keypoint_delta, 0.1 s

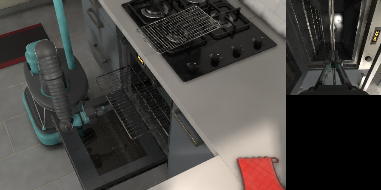R -187 1482 1193, 89 0 46, 0 -100 0, 0. Camera 2032, -1 76 65, 100 1 0

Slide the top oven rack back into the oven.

R515499507
